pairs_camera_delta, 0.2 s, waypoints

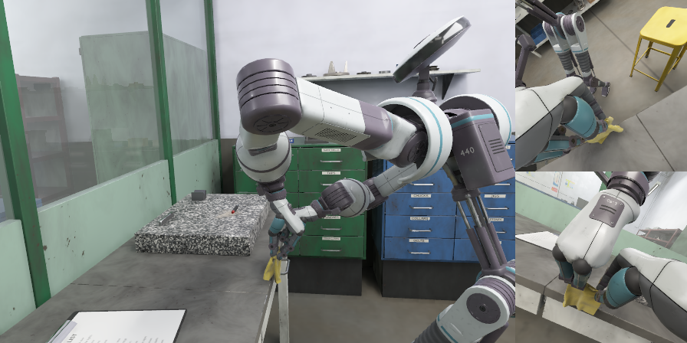R 73 252 1200, -36 93 4, -93 -36 9, 0, tips 22 49 153, 26 69 155, 9 56 78. L 63 252 1133, -35 91 22, -92 -38 10, 0, tips 22 -47 153, 25 -67 154, 9 -56 79. Camera 1401, -4 -98 -19

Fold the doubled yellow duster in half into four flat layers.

R: position x=+7 y=+6 z=+0 rotation rx=+0.1 ry=+0.1 rz=-0.6 grip=+1 thumb thumb_x=+1 thumb_y=+14 thumb_z=-5 index index_x=+2 index_y=-13 index_z=-5 middle middle_x=+0 middle_y=+0 middle_z=+0 | L: position x=+5 y=+10 z=+1 rotation rx=-0.3 ry=+0.1 rz=-0.4 grip=+1 thumb thumb_x=+1 thumb_y=-10 thumb_z=-3 index index_x=+1 index_y=+9 index_z=-3 middle middle_x=+0 middle_y=+1 middle_z=+1
